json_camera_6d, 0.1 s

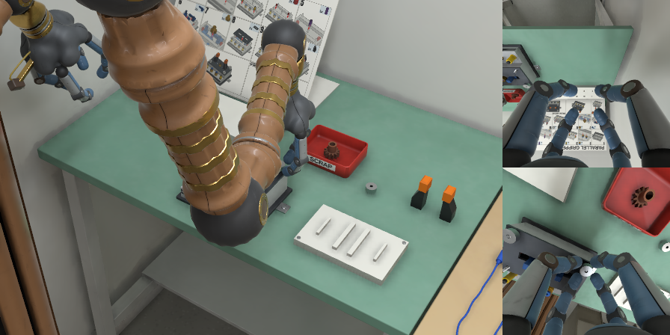R 57 -12 1560, -1 76 65, 63 51 -59, 29, tips 0 -24 179, 24 0 178, 0 25 179, -24 0 179. L -336 -182 1542, 26 41 87, -94 33 12, 50, tips 0 35 179, 35 0 179, 0 -35 179, -34 0 179. Base. Camera 1102, 0 -75 -66
{"right": {"position": [0.057, -0.012, 1.560], "rotation": [0.780, -0.406, 0.476, 0.626, 0.513, -0.588], "gripper": 0.029, "thumb": [0.000, -0.024, 0.179], "index": [0.024, 0.000, 0.178], "middle": [0.000, 0.025, 0.179], "ring": [-0.024, 0.000, 0.179]}, "left": {"position": [-0.336, -0.182, 1.542], "rotation": [0.236, 0.851, -0.470, -0.937, 0.328, 0.122], "gripper": 0.050, "thumb": [0.000, 0.035, 0.179], "index": [0.035, 0.000, 0.179], "middle": [0.000, -0.035, 0.179], "ring": [-0.034, 0.000, 0.179]}, "base": [0.000, 0.000, 0.000]}

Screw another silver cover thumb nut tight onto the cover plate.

{"right": {"position": [0.057, -0.012, 1.560], "rotation": [0.653, -0.493, 0.575, 0.757, 0.429, -0.492], "gripper": 0.029, "thumb": [0.000, -0.024, 0.179], "index": [0.024, 0.000, 0.178], "middle": [0.000, 0.025, 0.179], "ring": [-0.024, 0.000, 0.179]}, "left": {"position": [-0.336, -0.181, 1.542], "rotation": [0.236, 0.851, -0.469, -0.937, 0.327, 0.122], "gripper": 0.049, "thumb": [0.000, 0.034, 0.178], "index": [0.035, 0.000, 0.178], "middle": [0.000, -0.034, 0.178], "ring": [-0.034, 0.000, 0.178]}, "base": [0.000, 0.000, 0.000]}
